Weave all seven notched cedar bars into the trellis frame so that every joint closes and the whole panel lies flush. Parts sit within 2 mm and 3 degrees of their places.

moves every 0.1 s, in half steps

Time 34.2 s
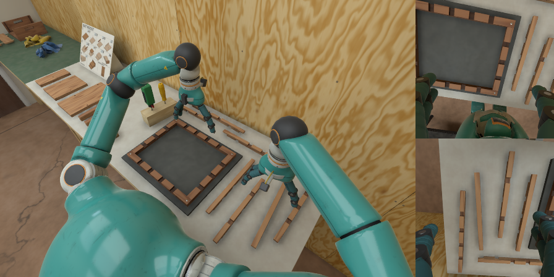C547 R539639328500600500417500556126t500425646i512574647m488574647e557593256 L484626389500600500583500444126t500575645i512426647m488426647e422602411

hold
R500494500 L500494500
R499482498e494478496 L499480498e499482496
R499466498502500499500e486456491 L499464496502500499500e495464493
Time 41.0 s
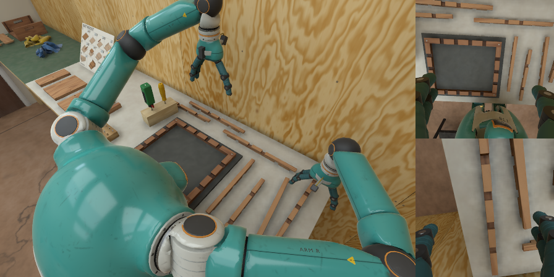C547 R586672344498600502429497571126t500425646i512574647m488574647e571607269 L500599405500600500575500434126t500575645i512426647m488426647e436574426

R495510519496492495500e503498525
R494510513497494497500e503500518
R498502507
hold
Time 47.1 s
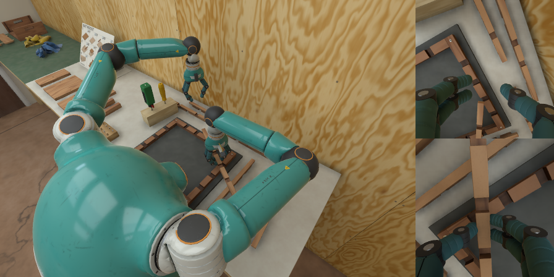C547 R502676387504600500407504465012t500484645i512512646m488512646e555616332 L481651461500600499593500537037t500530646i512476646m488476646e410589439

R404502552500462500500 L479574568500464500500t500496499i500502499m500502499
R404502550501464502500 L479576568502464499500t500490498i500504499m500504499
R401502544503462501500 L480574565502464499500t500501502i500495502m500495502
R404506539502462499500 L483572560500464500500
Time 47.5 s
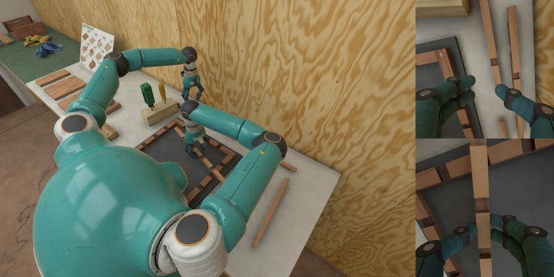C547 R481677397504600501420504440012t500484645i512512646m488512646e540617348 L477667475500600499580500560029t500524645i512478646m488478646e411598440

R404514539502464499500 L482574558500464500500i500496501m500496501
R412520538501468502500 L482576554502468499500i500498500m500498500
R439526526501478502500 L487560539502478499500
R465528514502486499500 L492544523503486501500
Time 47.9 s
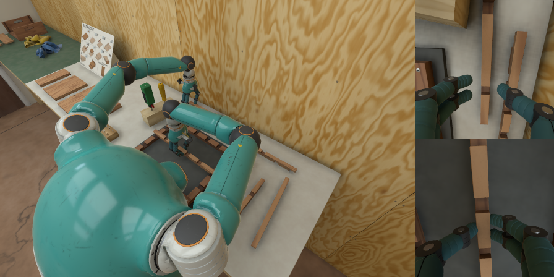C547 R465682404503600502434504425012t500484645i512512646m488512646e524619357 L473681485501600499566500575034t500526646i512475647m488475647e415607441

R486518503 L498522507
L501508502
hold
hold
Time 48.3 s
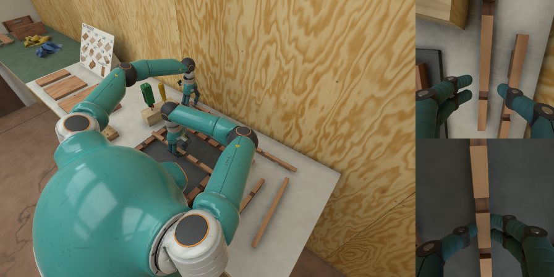C547 R464683404504600503435505424012t500484645i512512646m488512646e522620358 L473683485500600500565500576034t500526646i512475647m488475647e416609441

R501506508501500502500
R501510515501502504500
R501512513
R500510506
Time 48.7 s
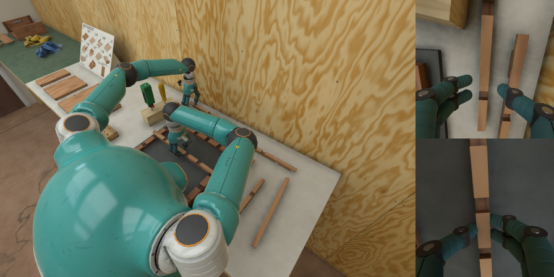C547 R464685406502600503434504425012t500484645i512512646m488512646e521621357 L473683485500600500565500576034t500526646i512475647m488475647e416609441

R499510503e498498501
R499510503
R498510505
R494510507
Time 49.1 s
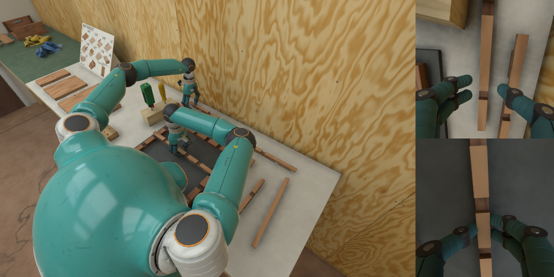C547 R464688407502600503434504425012t500484645i512512646m488512646e521621358 L473683485500600500565500576034t500526646i512475647m488475647e416609441

R495512504
R497514503t500524488m500479490
R499514503 L498502501
R498512501
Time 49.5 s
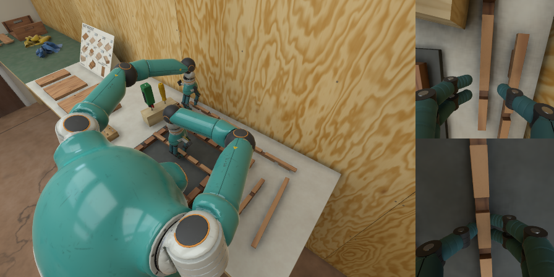C547 R464689407502600504434504425011t500484644i512512646m488512646e520622358 L473683485500600500565500576034t500526646i512475647m488475647e416609441

R495512498
R493514492
R497514493495500504500
R502514495490498508500
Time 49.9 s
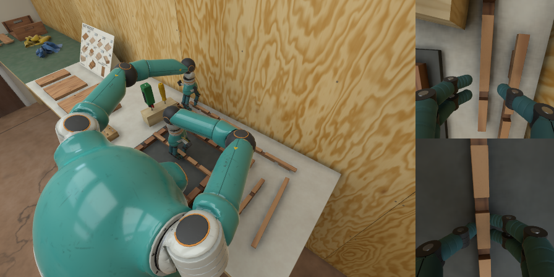C547 R463690406500600502434502425011t500483644i512512646m488512645e520623358 L473684485500600500565500576034t500526646i512475647m488475647e416609441

R505516502490500508500
R504518505492500507500
R501518504495500504500
hold
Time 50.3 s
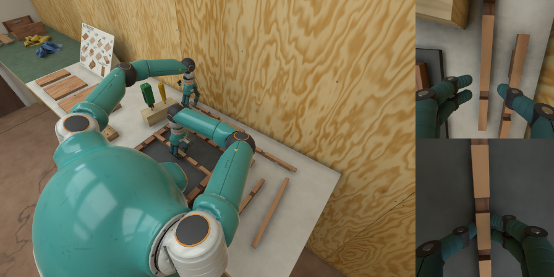C547 R464690406496600498434496425011t500483644i512512646m488512645e520625357 L473683485500600500565500576034t500526646i512475647m488475647e415609441

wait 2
R503504501
R503494501
R503484503
R503474501
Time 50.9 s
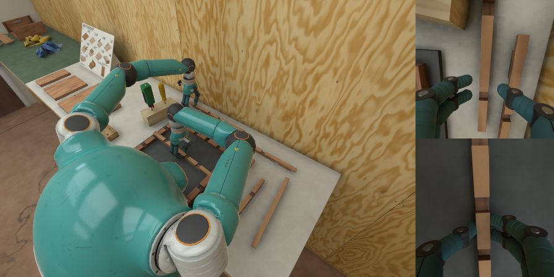C547 R464689407496600497434496425012t500483644i512512646m488512645e521624357 L473684486500600500565500576034t500526646i512475647m488475647e415609441

R500474500
R500478500
hold
hold
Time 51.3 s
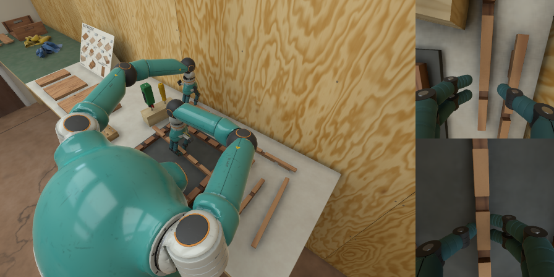C547 R464685406496600498434496425012t500483644i512512646m488512645e521622357 L473683485500600500565500576034t500526646i512475647m488475647e415609441

hold
R498498501498500494500
R498498501498498490500
R497500499496498484500
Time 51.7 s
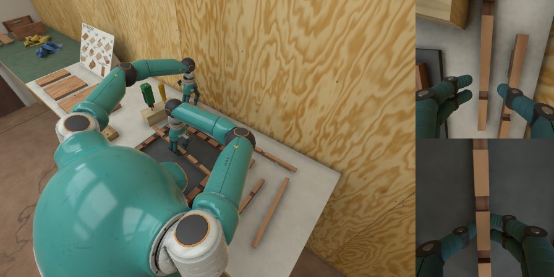C547 R464685406499600497435497424012t500483644i512512646m488511645e520621358 L473683485500600500565500576034t500526646i512475647m488475647e415609441

R497502499497498480500
R497502499497498482500
R497500499499498485500m500481492
hold
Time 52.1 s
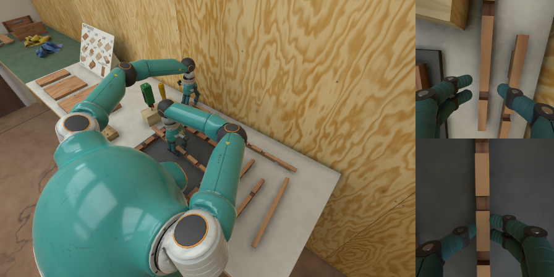C547 R463685406511599495436503423012t500483645i512512646m488511645e514619361 L473683485500600500565500576034t500526646i512475647m488475647e415609441

hold
hold
R502504499501500504500
R501510497503500507500
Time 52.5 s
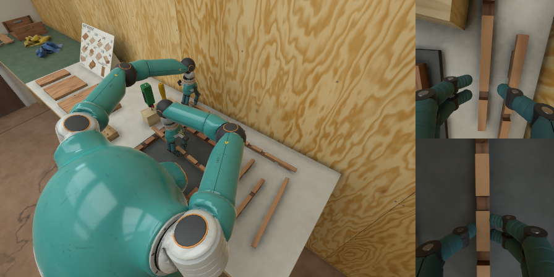C547 R463685406511599495436504423012t500483645i512512646m488511645e514619360 L473683485500600500565500576034t500526646i512475647m488475647e415609441

R501514497504500509500
R501516497504500511500
R500514496504500509500
R499512496503500507500
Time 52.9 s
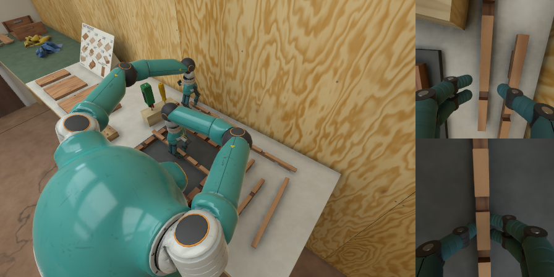C547 R463688406504600498435501424012t500483645i512512646m488512646e518622359 L473683485500600500565500576034t500526646i512475647m488475647e415609441

R499508498502500506500
R499504498502500506500
R499502498
hold
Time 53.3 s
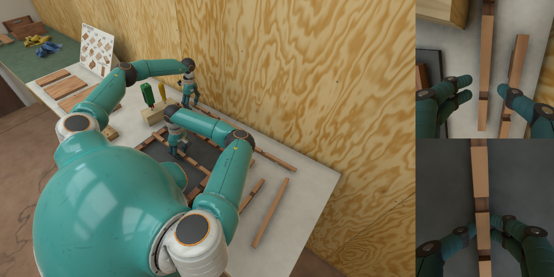C547 R463689405500600500435500424012t500483645i512512646m488512646e520624358 L473683485500600500565500576034t500526646i512475647m488475647e415609441

hold
R503504501
R503506501
R503506501
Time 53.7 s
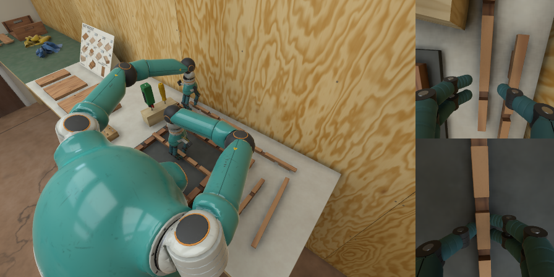C547 R463690405500600500435500424012t500483645i512512646m488512646e520624358 L473683485500600500565500576034t500526646i512475647m488475647e415609441

R500506500
hold
R499504498
hold
R500506496
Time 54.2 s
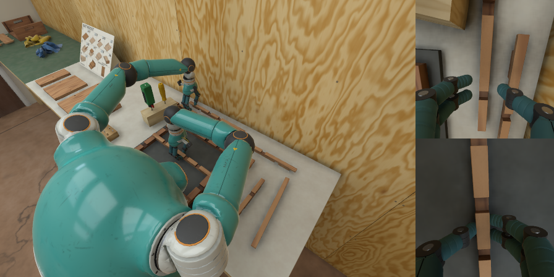C547 R463691405500600500435500424012t500483645i512512646m488512646e520624358 L473683485500600500565500576034t500526646i512475647m488475647e415609441

R501504497
R502506499
R500506500m500480490
R500506500
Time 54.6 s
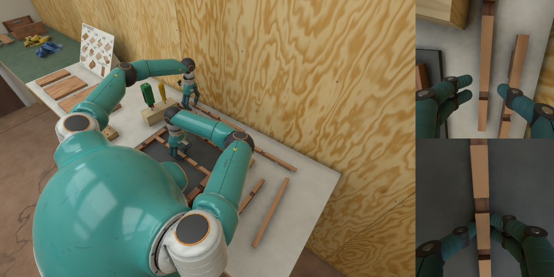C547 R463691405500600500435500424012t500483645i512512645m488512646e520625357 L473683485500600500565500576034t500526646i512475647m488475647e415609441

hold
hold
R502504499t500519492i500485494m500485493 L501514504
R502502499t500507498i500495498m500495498 L502528506
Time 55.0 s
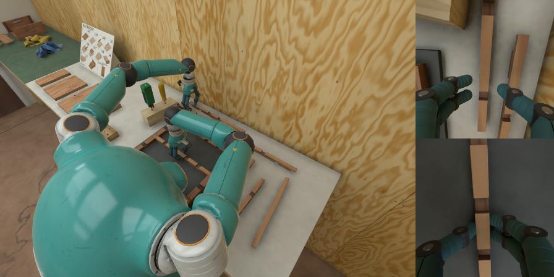C547 R463691405500600500435500424012t500483645i512512645m488512646e520625357 L473684486500600500565500576034t500526646i512475647m488475647e416609441

R500500500t500499500i500501500m500501500 L501540504
R501496502t500498500i500502500m500502500e500490500 L499544503t500495500i500504500m500504500
R501484502t500497500i500503500m500503500 L499536503t500494500i500505500m500505500
R504470499502504499500t500497500i500504500m500504500 L500526500t500494500i500505500m500505500
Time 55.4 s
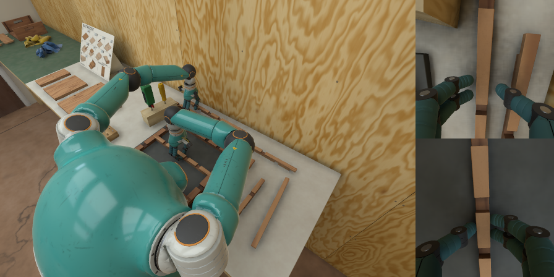C547 R463690406500600500435500424018t500480645i512515646m488515647e520623358 L473693486500600500565500576028t500522646i512478647m488478647e418614440

R519462482500514500500t500493500i500510500m500512500 Lt500494500i500505500m500505500
R538462466500526500500t500496500m500510500 Lt500494500i500505500m500505500
R552470456500534500500t500497500i500507501m500507500 Lt500494500i500505500m500505500
R555480453500536500500 Lt500494500i500505500m500505500
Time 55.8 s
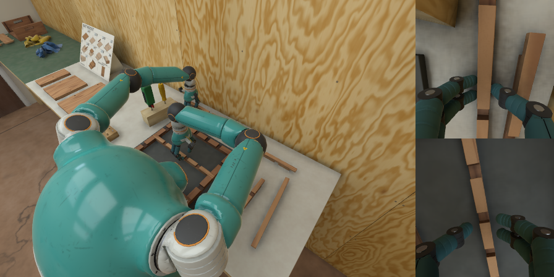C547 R470683399500600501423501436032t500475645i512524646m488524647e529620354 L473694486500600500565500576016t500516646i512483647m488483647e418615440

R557488452498538501500 L500502500t500498499i500501499m500501499
R556490451498538501500 L500500500t500489495i500508497m500508497
R557488452498538501500 L500496500t500479489i500516493m500516493
R559486454500538500500e557488454 L500486500t500473485i500522491m500521491
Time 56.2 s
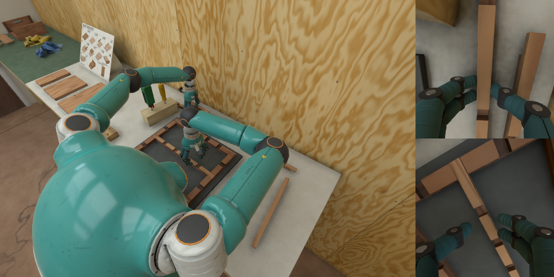C547 R482680389500600500409500459034t500474645i512525647m488525647e543620345 L473694486500600500565500576013t500514645i512484647m488484646e418615440

R559488452499538498500 L500472500
R555492449497538499500 L499460498i500522491m500521491
R553494449498538501500 L499452498
R553496449498538501500 L501454497
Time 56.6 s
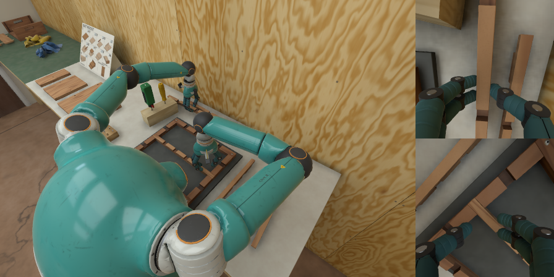C547 R495678378500600500401500487034t500474645i512525647m488525647e554618333 L473686486500600500565500576012t500513645i512484647m488484646e416611441

R556496451500536500500 L501470497
R557496452500538500500
R557498454500538500500 L500500500
R556498457498538501500
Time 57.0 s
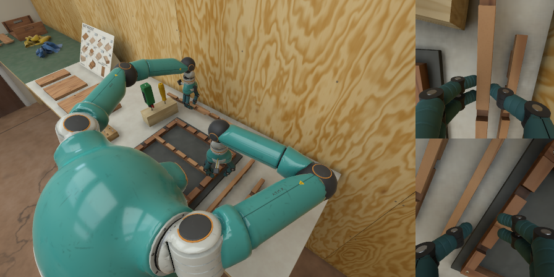C547 R507677368500600501401500515034t500474645i512525647m488525647e563618319 L473683486500600500565500576012t500513645i512484647m488484646e416609441

R556500457498538501500
R557504452499538498500
R558506450499538498500
R556506451500536500500
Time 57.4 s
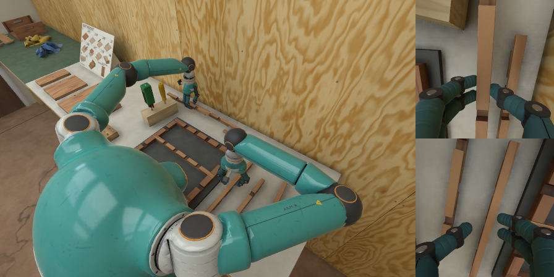C547 R519677358500600500409500542034t500474645i512525647m488525647e569616303 L473683486500600500565500576012t500513645i512484647m488484646e416609441

R554510451498536501500
R548516453498534501500
R538522466500526500500
R523522482500516500500
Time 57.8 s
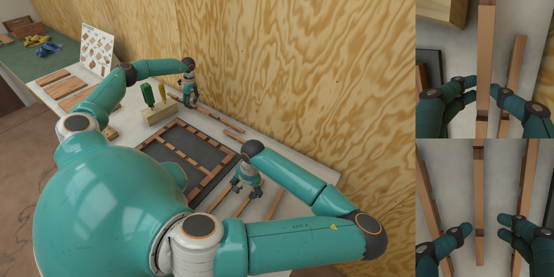C547 R529681349500600500422500563034t500474645i512525647m488525647e572616288 L474683486500600500565500576012t500513645i512484647m488484646e416609441

R510514492 Lt500476487i500522490
hold
R500500500
hold
L500496500
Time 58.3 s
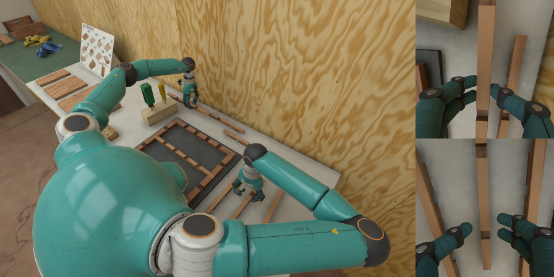C547 R531682348500600500424500565034t500474645i512525647m488525647e572616286 L473683486500600500565500576012t500513645i512484647m488484646e416609441

L499480503
L499460503
L497430499
L497408497
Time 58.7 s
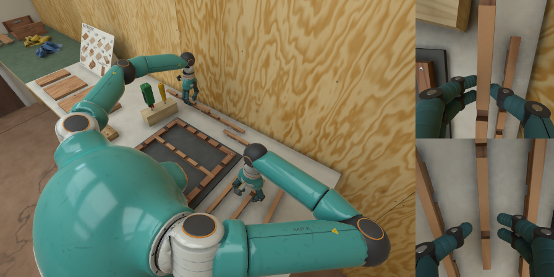C547 R531682348500600500424500565034t500474645i512525647m488525647e572616286 L473674486500600500565500576012t500513645i512484647m488484646e415604441

L497394497
L495394498500498500500
L498392490500492500500e495444491
Re501492502 L499396481500486500500e494444490
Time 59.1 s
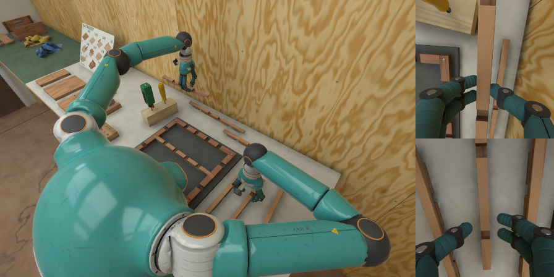C547 R531682348500600500424500565034t500474645i512525647m488525647e572616286 L472651485501600501563499578012t500513645i512484646m488484646e412593440

L495398470503478501500
L486402463504472500500
L478416459504466500500
L475432458503464501500
